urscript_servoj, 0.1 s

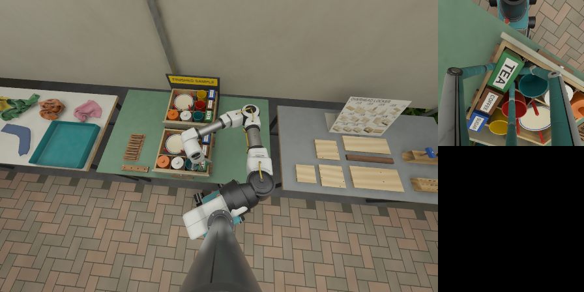R joints 78 31 -88 123 -101 93 -146, 315 -20 112, -1 -1 -100, 53 85 -2, 46, tips 0 -43 198, 18 13 197, -18 13 197. Torso joints 383. Base. Camera 39 -22 1083, 33 -16 -93, -44 -90 0
servoj([1.3689, 0.5401, -1.5400, 2.1461, -1.7661, 1.6156, -2.5525])
rq_move(188)
set_thumb([0.000, -0.043, 0.198])
set_index([0.018, 0.013, 0.197])
set_middle([-0.018, 0.013, 0.197])
set_torso([0.383])
set_base([0.000, 0.000, 0.0000])

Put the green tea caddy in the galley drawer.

servoj([1.3554, 0.5396, -1.5526, 2.1406, -1.7874, 1.6037, -2.5555])
rq_move(210)
set_thumb([0.000, -0.008, 0.189])
set_index([0.019, -0.009, 0.193])
set_middle([-0.019, -0.009, 0.193])
set_base([0.000, 0.000, -0.0001])
